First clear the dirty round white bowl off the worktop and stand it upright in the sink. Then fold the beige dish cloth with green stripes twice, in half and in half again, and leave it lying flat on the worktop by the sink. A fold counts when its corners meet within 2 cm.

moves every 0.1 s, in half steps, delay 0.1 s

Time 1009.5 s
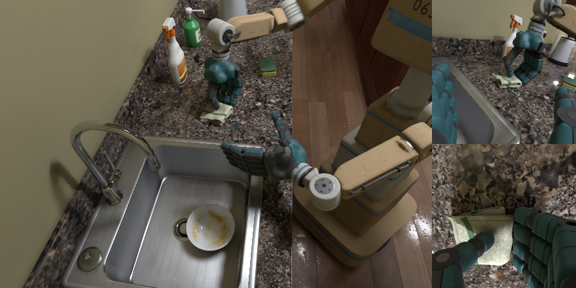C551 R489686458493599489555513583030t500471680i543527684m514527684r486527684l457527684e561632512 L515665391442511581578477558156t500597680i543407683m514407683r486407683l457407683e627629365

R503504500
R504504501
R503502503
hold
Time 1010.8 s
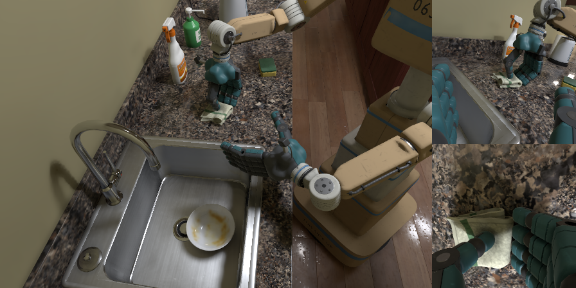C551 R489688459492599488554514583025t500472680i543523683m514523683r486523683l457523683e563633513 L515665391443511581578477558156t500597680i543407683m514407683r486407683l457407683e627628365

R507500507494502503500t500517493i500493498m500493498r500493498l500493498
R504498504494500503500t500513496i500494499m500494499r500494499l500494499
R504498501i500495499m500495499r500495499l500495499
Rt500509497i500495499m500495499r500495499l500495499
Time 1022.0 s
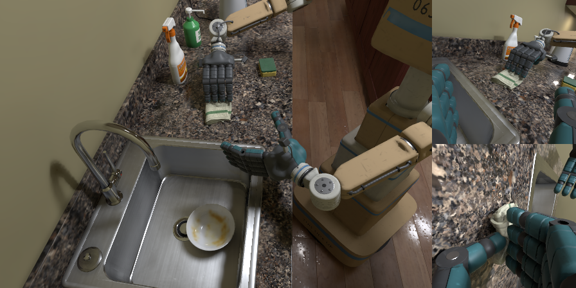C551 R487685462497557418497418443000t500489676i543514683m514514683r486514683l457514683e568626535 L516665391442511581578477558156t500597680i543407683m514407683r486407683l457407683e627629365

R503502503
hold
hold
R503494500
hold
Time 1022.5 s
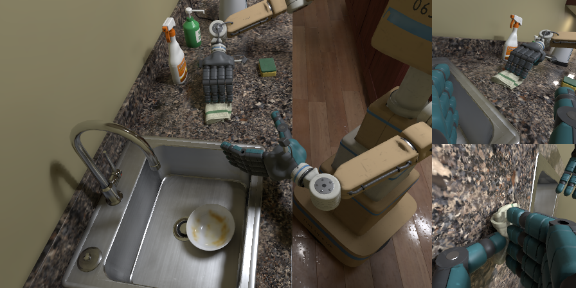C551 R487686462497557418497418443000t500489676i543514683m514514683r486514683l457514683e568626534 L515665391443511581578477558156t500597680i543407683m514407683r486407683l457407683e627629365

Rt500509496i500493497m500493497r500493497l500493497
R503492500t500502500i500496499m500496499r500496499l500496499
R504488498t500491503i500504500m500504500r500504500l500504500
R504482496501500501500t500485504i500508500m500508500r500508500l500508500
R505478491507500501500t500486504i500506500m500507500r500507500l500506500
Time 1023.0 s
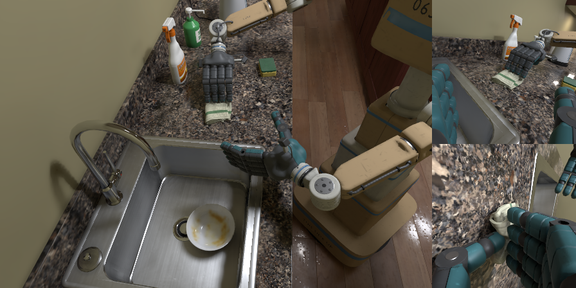C551 R487685462497558418498418443005t500486677i543516683m514516683r486516683l457516683e568626535 L515665392443511581578477558156t500597680i543407683m514407683r486407683l457407683e627629365

R504478490517500499500t500483503i500509500m500510500r500510500l500509500
R504482493525500499500t500492501i500504500m500504500r500504500l500504500
R503484497527500500500t500491500i500508500m500508500r500508500l500508500
R503488500525500499500t500496500i500503500m500504500r500504500l500503500
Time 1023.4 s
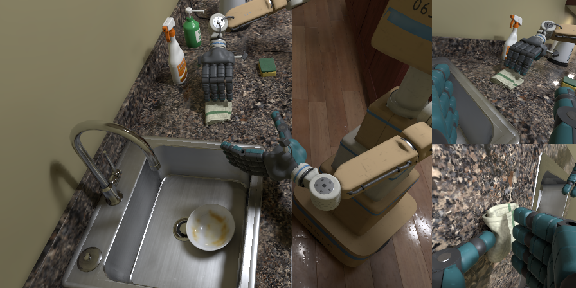C551 R487682461497569427497427432027t500472680i543525683m514525683r486525683l457525683e568624536 L515665391443511581578477558156t500597680i543407683m514407683r486407683l457407683e627628365

R504488501525500499500t500492500i500508500m500508500r500508500l500508500
R503488500527500500500t500496500i500504500m500504500r500504500l500504500
R503484497528500499500t500491500i500508500m500508500r500508500l500508500
R503482494527500498500t500496500i500503500m500503500r500503500l500503500
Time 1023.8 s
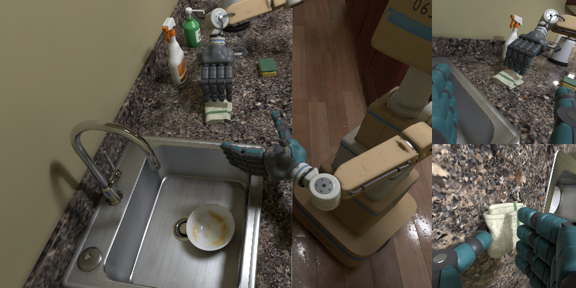C551 R487680461497582442497442418040t500466680i543532683m514532683r486532683l457532683e565622535 L515665392443511581578477558156t500597680i543407683m514407683r486407683l457407683e627628365

R502478491525498499500t500492500i500508500m500508500r500508500l500508500
R501478490525498499500t500496500i500503500m500503500r500503500l500503500
R504478490528500499500t500491500i500508500m500508500r500508500l500508500
R508480488527500500500t500496500i500503500m500503500r500503500l500503500
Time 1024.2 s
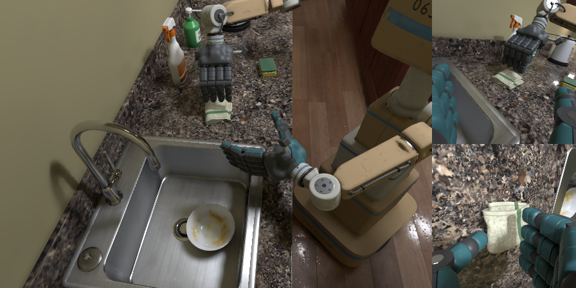C551 R487677460499591459496459409053t500460680i543538683m514538683r486538683l457538683e561622529 L515665391442511581578477558156t500597680i543407683m514407683r486407683l457407683e627629365

R514482485525500499500t500491500i500508500m500508500r500508500l500508500
R520484481524500498500t500496500i500503500m500503500r500503500l500503500
R527486476523500499500t500491500i500508500m500508500r500508500l500508500
R534488475524500500500t500496500i500503500m500503500r500503500l500503500
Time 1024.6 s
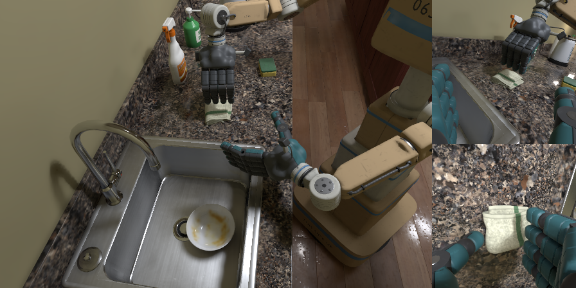C551 R490674456499598479496479402066t500453680i543545683m514545683r486545683l457545683e557626517 L515665391442511581578477558156t500597680i543407683m514407683r486407683l457407683e627629365

R536488470525500499500t500491500i500508500m500508500r500508500l500508500
R530490473520500499500t500490500i500509500m500509500r500509500l500509500
R518492484
hold
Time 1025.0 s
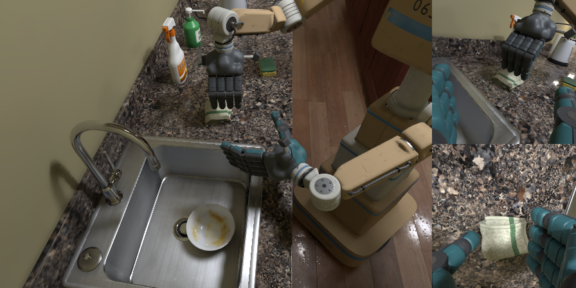C551 R495673451499600492495492400082t500445681i543553683m514553683r486553683l457553683e558631508 L515665391443511581578477558156t500597680i543407683m514407683r486407683l457407683e627629365

R503498503
hold
hold
R511496497501498501500t500497500i500502500m500502500r500502500l500502500
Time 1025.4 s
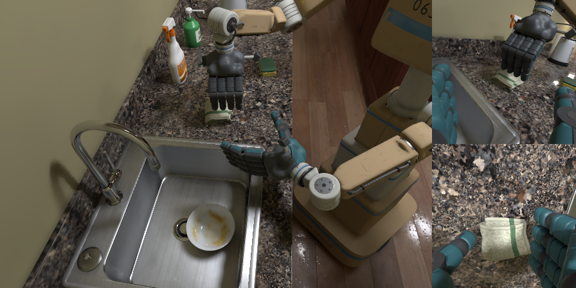C551 R495673451499600492496492400088t500442680i543556683m514556683r486556683l457556683e558631507 L515665392442511581578477558156t500597680i543407683m514407683r486407683l457407683e627629365

R521496498503498503500i500503500m500503500r500503500l500503500
R533498500503498506500t500495500i500505500m500505500r500505500l500505500
R541500500502498507500t500497500i500502500m500502500r500502500l500502500
R548502498503496508500t500493500i500507500m500507500r500507500l500507500
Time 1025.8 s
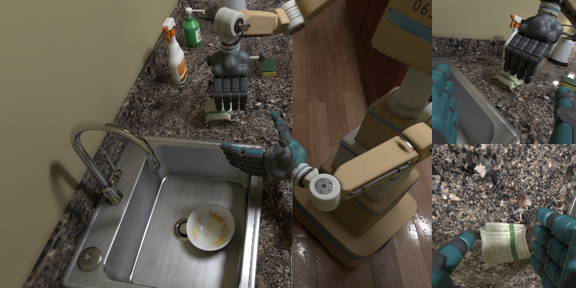C551 R501673451496600494498494400095t500438681i543559683m514559683r486559683l457559683e562635508 L515665391443511581578477558156t500597680i543407683m514407683r486407683l457407683e627629365

R551504498505496510500t500497500i500502500m500502500r500502500l500502500
R551504498505496510500t500492500i500507500m500507500r500507500l500507500
R548508501505496510500t500497500i500502500m500502500r500502500l500502500
R545514504503494511500t500492500i500507500m500507500r500507500l500507500
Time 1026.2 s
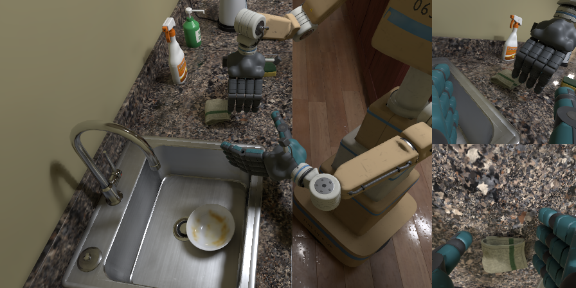C551 R510674451489599497501497400104t500434681i543564683m514564683r486564683l457564683e569640508 L516665391443511581578477558156t500597680i543407683m514407683r486407683l457407683e627629365

R546520507503496514500t500497500i500502500m500502500r500502500l500502500
R539524508503498514500t500492500i500507500m500507500r500507500l500507500
R530524506503498511500t500497500i500503500m500503500r500503500l500503500
R519518506502498507500t500492500i500508500m500508500r500508500l500508500
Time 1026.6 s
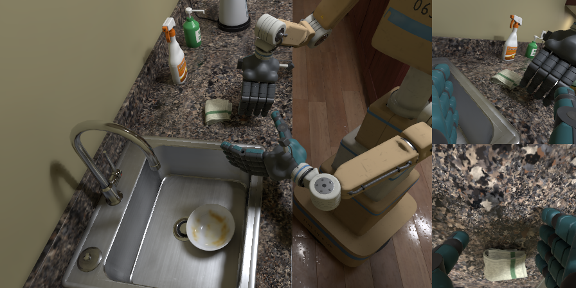C551 R518680452479598498503499400115t500428681i543569684m514569684r486569684l457569684e583648508 L516665392443511581578477558156t500597680i543407683m514407683r486407683l457407683e627628365

R512512508500498503500t500493500
R509504505i500505500m500505500r500505500l500505500
Rt500496499
hold
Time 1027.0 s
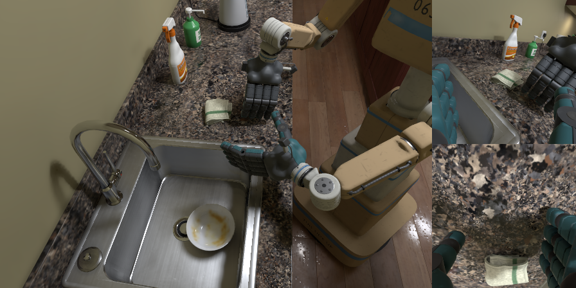C551 R520682453477597498505499400127t500422681i543575684m514575684r486575684l457575684e589651509 L515665392443511581578477558156t500597680i543407683m514407683r486407683l457407683e627628365

R503496500i500501500m500501500r500501500l500501500
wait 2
R497490497t500501500
R490484496t500506501i500498500m500498500r500498500l500498500
R483478498498502496500t500505500i500496500m500496500r500496500l500496500
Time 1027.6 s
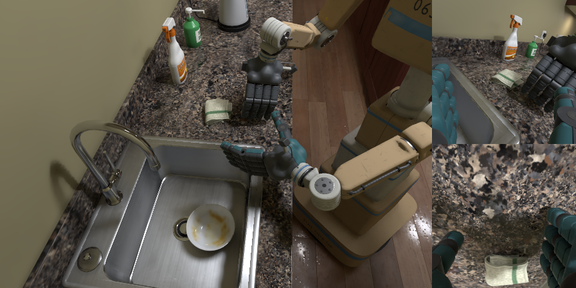C551 R520682453477597498505499400130t500421680i543576684m514576684r486576684l457576684e588650509 L516665392443511581578477558156t500597680i543407683m514407683r486407683l457407683e627628365

R475474501497502492500t500508500i500493500m500493500r500493500l500493500
R466470504497502489500t500511500i500489500m500489500r500489500l500489500
R465472506495502487500t500512500i500489500m500489500r500489500l500489500
R463476507494502489500t500512500i500489500m500489500r500489500l500489500
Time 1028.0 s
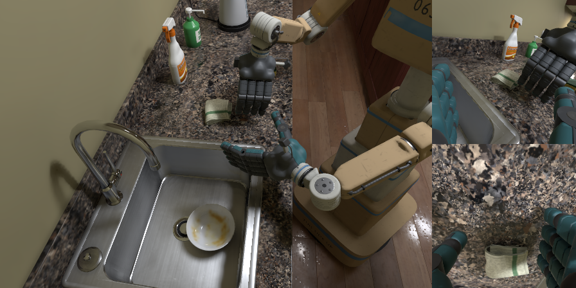C551 R514677453483598497503498400116t500428680i543569684m514569684r486569684l457569684e578645511 L515665391442511581578477558156t500597680i543407683m514407683r486407683l457407683e627628365

R463482507493502490500t500512500i500489500m500489500r500489500l500489500
R462490509493502493500t500512500i500488500m500488500r500488500l500488500
R461496510493502493500t500512500i500488500m500488500r500488500l500488500
R458496510494500495500t500512500i500488500m500488500r500488500l500488500
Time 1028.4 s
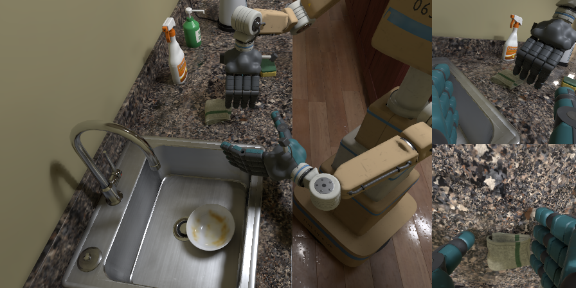C551 R506674455490599493501493400090t500441681i543556684m514556684r486556684l457556684e567636515 L515665392442511581578477558156t500597680i543407683m514407683r486407683l457407683e627629365

R455496513493500496500t500503500i500499500m500499500r500499500l500499500
R458498513493500496500t500510499i500496500m500496500r500496500l500496500
R460502514494502495500t500504500i500496500m500496500r500496500l500496500
R462506514496502496500t500509500i500489500m500489500r500489500l500489500
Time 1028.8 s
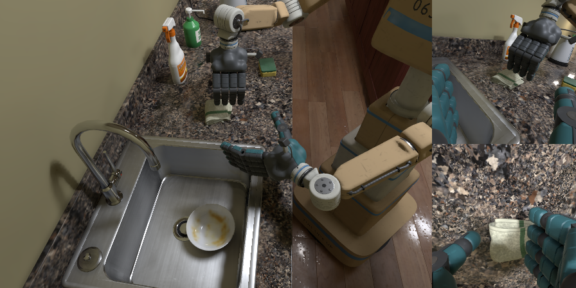C551 R496675458495599488501488401073t500449680i543548684m514548684r486548684l457548684e561630517 L515665391442511581578477558156t500597680i543407683m514407683r486407683l457407683e627629365

R465508514496500499500t500512500i500488500m500488500r500488500l500488500
R475508512496500499500t500508500i500493500m500493500r500493500l500493500
R483504509t500508499i500497499m500497499r500497499l500497499
R495500506t500502500i500497500m500497500r500497500l500497500
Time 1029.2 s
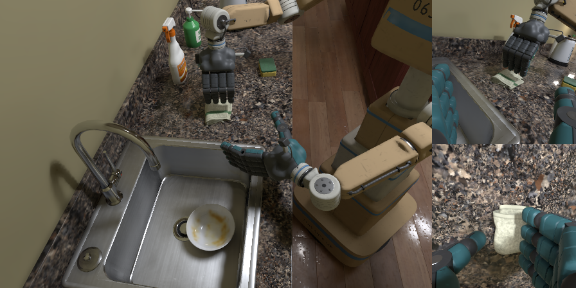C551 R488677460499599484500484401052t500459680i543537684m514537684r486537684l457537684e557626516 L515665391442511581578477558156t500597680i543407683m514407683r486407683l457407683e627629365

Rt500501500i500499500m500499500r500499500l500499500
Rt500508498i500496499m500496499r500496499l500496499
Rt500502500i500498500m500498500r500498500l500498500
Rt500503500
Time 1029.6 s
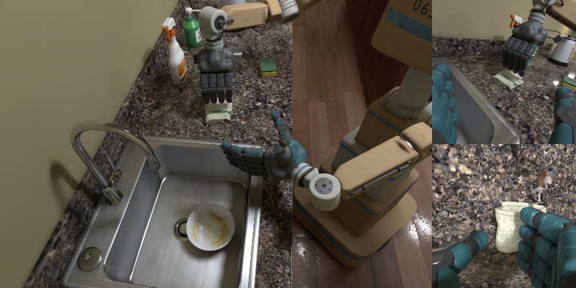C551 R486678461499599484500484401047t500462680i543535683m514535683r486535683l457535683e557626516 L515665391442511581578477558156t500597680i543407683m514407683r486407683l457407683e627629365

R503498500t500499500
R501502501t500503500i500499500m500499500r500499500l500499500
R501506501t500500501
R503506503t500502500
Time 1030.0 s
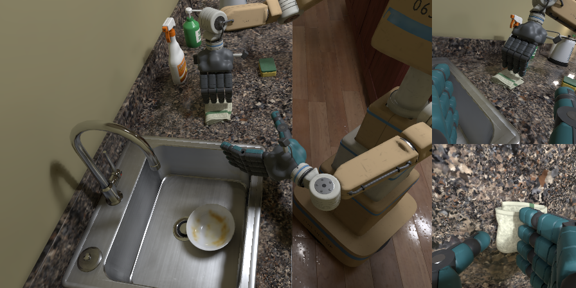C551 R486679461498599484500484401043t500465680i543533684m514533684r486533684l457533684e557626516 L515665391442511581578477558156t500597680i543407683m514407683r486407683l457407683e627629365

R503506503t500500501
R503508503
R503508503
R501508501
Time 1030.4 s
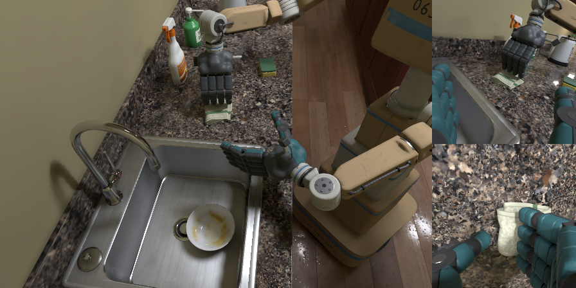C551 R486681462498599484500484401042t500465681i543533683m514533683r486533683l457533683e557627516 L515665391442511581578477558156t500597680i543407683m514407683r486407683l457407683e627629365

R503508500
R504506498
R503506500
R504506501
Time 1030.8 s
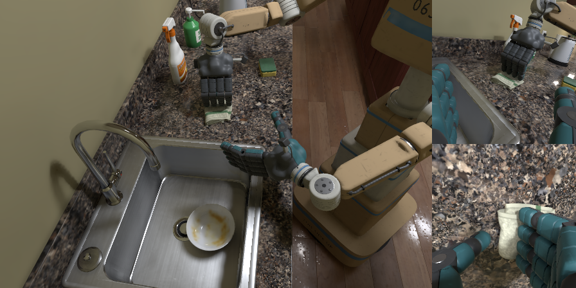C551 R486684462498599484500484401042t500465681i543533683m514533683r486533683l457533683e558628515 L515665391442511581578477558156t500597680i543407683m514407683r486407683l457407683e627629365

R504508501
R504508501
R504508501
R504506501
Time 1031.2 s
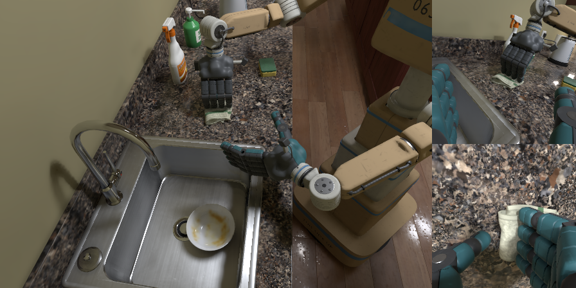C551 R486686462498599484500484401042t500465681i543533683m514533683r486533683l457533683e559629515 L515665391442511581578477558156t500597680i543407683m514407683r486407683l457407683e627629365

R504506501
R504506501
hold
R504504501
R503496500
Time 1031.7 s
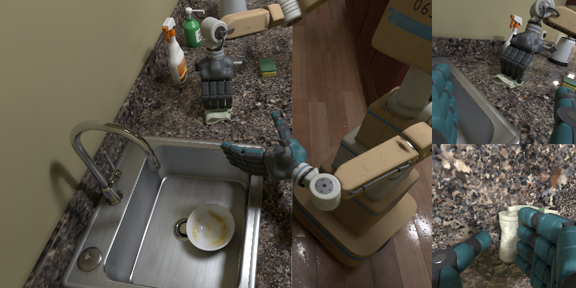C551 R486687462498599483500483401042t500465681i543532683m514532683r486532683l457532683e559629515 L516665391443511581578477558156t500597680i543407683m514407683r486407683l457407683e627628365

Rt500500499
R504498501500500500500
hold
hold
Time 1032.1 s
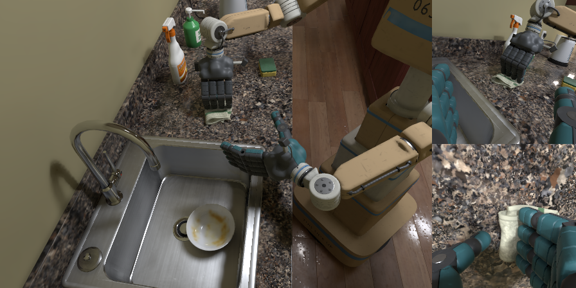C551 R486687462498599483500483401042t500465680i543532683m514532683r486532683l457532683e559629516 L515665391443511581578477558156t500597680i543407683m514407683r486407683l457407683e627628365

hold
R503502500504500498500
R504504498t500502500i500498500m500497500r500497500l500498500
R504504498t500501500i500499500m500499500r500499500l500499500
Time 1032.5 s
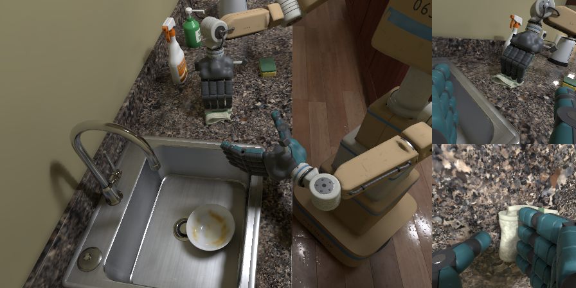C551 R486687462498599484500484401042t500465680i543532683m514532683r486532683l457532683e559629515 L516665392443511581578477558156t500597680i543407683m514407683r486407683l457407683e627629365

R506504497497502500500t500506499i500498500m500498500r500498500l500498500
R504504496t500503500i500496500m500496500r500496500l500496500
R503502494497500500500t500504500i500496500m500496500r500496500l500496500
R504502493t500503500i500496500m500496500r500496500l500496500
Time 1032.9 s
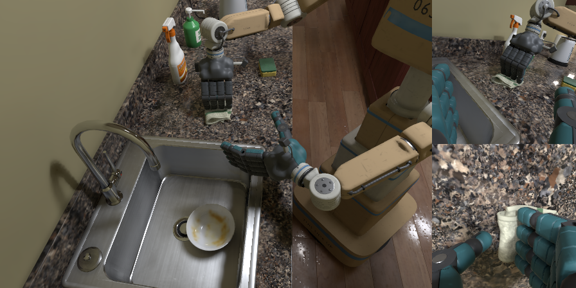C551 R486687461498598482499482402036t500468680i543530683m514530683r486530683l457530683e559629515 L516665392443511581578477558156t500597680i543407683m514407683r486407683l457407683e627628365

R504502493t500503501i500496501m500496501r500496501l500496501
R504500490504500498500t500503501
R504498490510500498500t500506501i500496501m500496501r500496501l500496501
R504498490515500498500t500504500i500496500m500496500r500496500l500496500
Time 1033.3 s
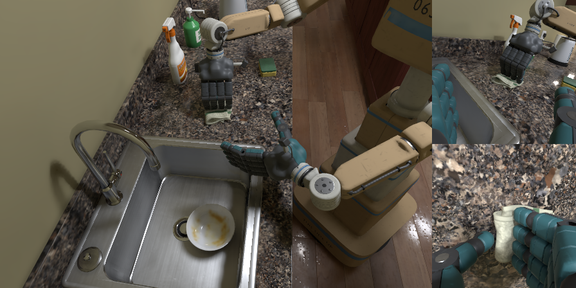C551 R486687460498598482500482402028t500471680i543524683m514524683r486524683l457524683e559629514 L516665392442511581578477558156t500597680i543407683m514407683r486407683l457407683e627628365

R505498491518502501500t500505500i500495500m500495500r500495500l500495500
R505498494517502499500t500505500i500495500m500495500r500495500l500495500
R504498498514500499500t500505500i500496500m500496500r500496500l500496500
Rt500505500i500496500m500496500r500496500l500496500
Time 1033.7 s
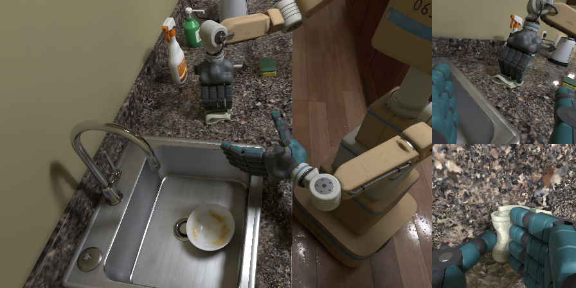C551 R486686458498600492499492400018t500475680i543519683m514519683r486519683l457519683e557631507 L515665391442511581578477558156t500597680i543407683m514407683r486407683l457407683e627628365

Rt500505500i500496500m500496500r500496500l500496500
Rt500505500i500496500m500496500r500496500l500496500
Rt500505500i500496500m500496500r500496500l500496500
Rt500506500i500496500m500496500r500496500l500496500
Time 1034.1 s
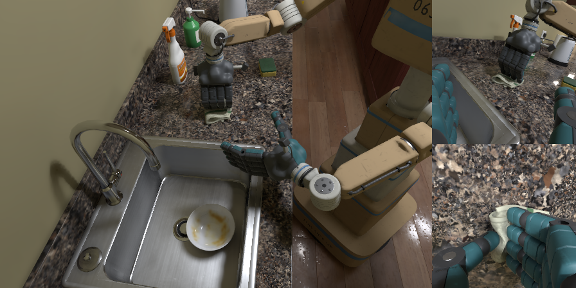C551 R486686458498600495500495400009t500480681i543515683m514515683r486515683l457515683e557631505 L515665391442511581578477558156t500597680i543407683m514407683r486407683l457407683e627629365

Ri500495500m500495500r500495500l500495500
Rt500502499i500495500m500495500r500501500l500495500
Ri500495500m500495500r500501500l500495500
Ri500494500m500500499l500494500
hold
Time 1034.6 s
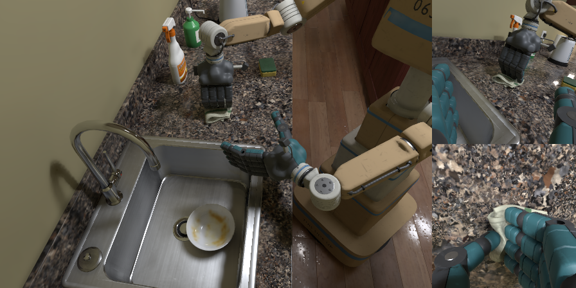C551 R486686458498600495500495400006t500480681i543511684m514511684r486511684l457511684e557631505 L515665391442511581578477558156t500597680i543407683m514407683r486407683l457407683e627629365

Ri500494499l500494499
R504500504500502497500
R504496504498502496500
R504490501493502496500
R504482498489500498500t500502499 L507494501
R506476497484500499500
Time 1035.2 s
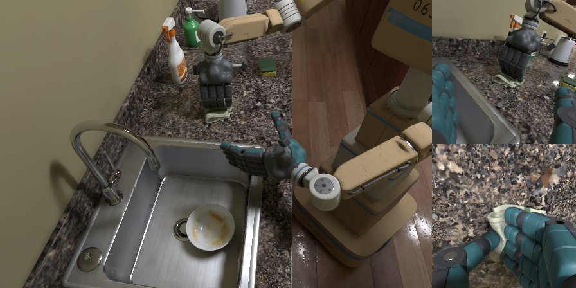C551 R486685458500600492499492400005t500480681i543511684m514511684r486511684l457511684e556630507 L515665391443511581578477558156t500597680i543407683m514407683r486407683l457407683e627629365

R505474494483500501500t500508497i500497499m500497499r500497499l500497499
R504476493483500501500t500516493i500493497m500493497r500493497l500493497
R504480493483500501500t500522490i500490496m500490496r500490496l500490496
R504488496489500500500t500522490
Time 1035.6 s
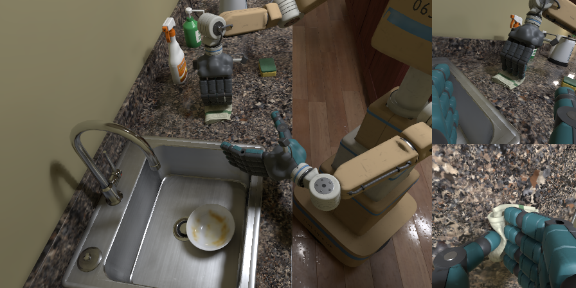C551 R486680456500598479499479402003t500482680i543510684m514510684r486510684l457510684e557627515 L515665391443511581578477558156t500597680i543407683m514407683r486407683l457407683e627629365

hold
R503494500499500499500
hold
hold
